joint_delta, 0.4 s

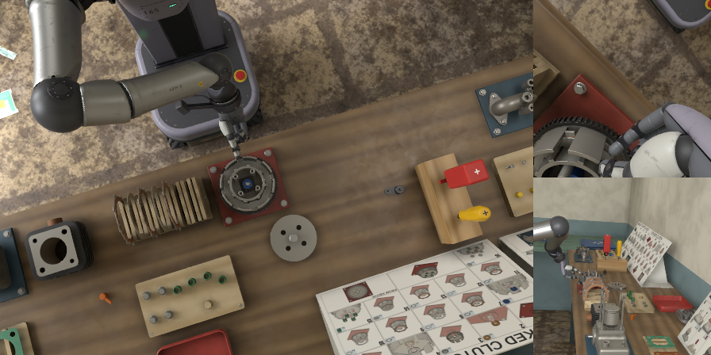R joints 112 11 63 122 -121 -72 -53, 446 61 80, 96 -5 -27, -26 15 -95, 1, tips 12 29 105, 13 49 105, 6 36 62, -8 34 56. Torso joints 698. Base. Camera 630 71 1122, -11 3 -99, 30 96 0

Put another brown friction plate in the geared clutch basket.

R515567566497630487475505t500497500i500503500m500500499r500500500 B500500500
